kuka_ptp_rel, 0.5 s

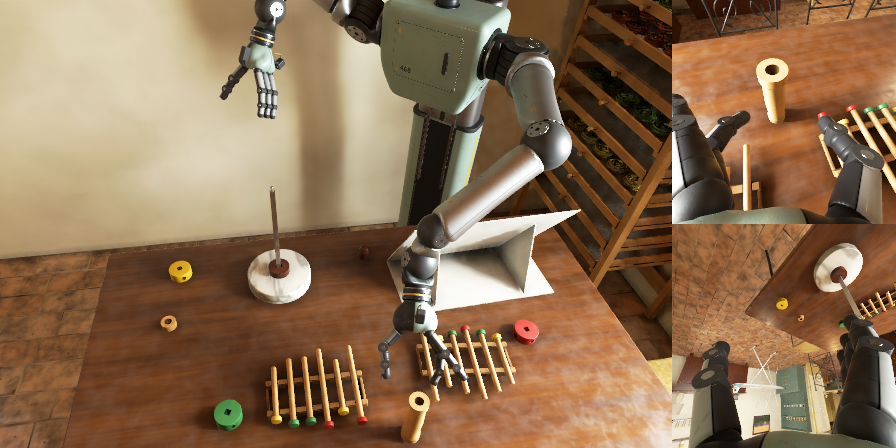R joints 148 57 -125 125 -72 6 64, 533 -293 405, 50 0 -87, 0 100 0, 126, tips 0 -75 145, 23 74 147, 0 74 147, -23 74 147. L joints 90 33 -124 72 -36 -41 -119, 789 376 128, 71 40 -58, 46 -89 -4, 80, tips 0 50 145, 23 -102 129, 0 -48 147, -23 -102 129. Torso joints 731. Base. Camera 1317 548 1036, -60 -42 -68, -59 81 2

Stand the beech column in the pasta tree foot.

R: PTP_REL {A1 0.00, A2 -0.05, A3 0.02, A4 -0.01, A5 0.00, A6 0.02, A7 0.04}
L: PTP_REL {A1 -0.09, A2 0.85, A3 -0.55, A4 -0.20, A5 1.18, A6 0.17, A7 -0.39}
L: GRIP(80.3)
